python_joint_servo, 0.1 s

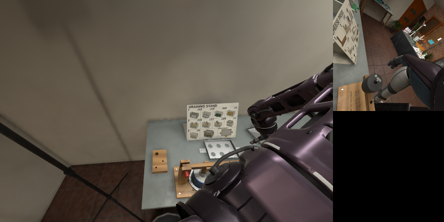R joints 16 129 -79 114 -82 62 -21, 48 -546 365, 0 0 -100, -98 -18 0, 81, tips 13 -7 104, 20 86 105, 5 86 105, -8 34 55, -18 33 50. Torso joints 935. Base. Head -38 42. Camera 115 -56 813, 59 -46 -67, -62 -79 0
arm.servo_j([0.274, 2.246, -1.372, 1.985, -1.438, 1.089, -0.366])
arm.gripper.move(0.081)
arm.move_thumb(0.013, -0.007, 0.104)
arm.move_index(0.020, 0.086, 0.105)
arm.move_middle(0.005, 0.086, 0.105)
arm.move_ring(-0.008, 0.034, 0.055)
arm.move_little(-0.018, 0.033, 0.050)
torso.move(0.935)
base.move(0.000, 0.000, 0.000)
head.move(-0.665, 0.734)

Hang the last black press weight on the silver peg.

arm.servo_j([0.276, 2.248, -1.376, 1.986, -1.439, 1.086, -0.367])
arm.move_thumb(0.013, -0.008, 0.104)
arm.move_index(0.020, 0.087, 0.105)
arm.move_ring(-0.008, 0.033, 0.055)
arm.move_little(-0.017, 0.033, 0.050)
base.move(-0.002, 0.000, -0.006)
head.move(-0.663, 0.734)
